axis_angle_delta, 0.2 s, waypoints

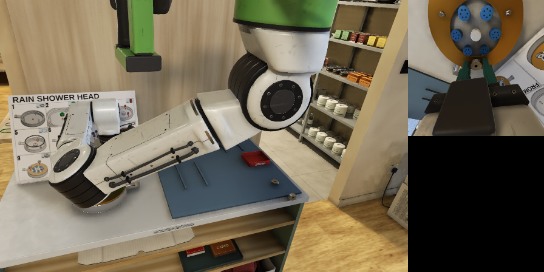R 775 212 912, 0 0 -100, 78 62 0, 31. Base. Camera -5 287 1463, 78 -41 -47, -43 -90 7

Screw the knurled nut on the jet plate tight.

position: 0.0 0.0 0.0; gripper: 1.5
base: 0.0 0.0 0.0
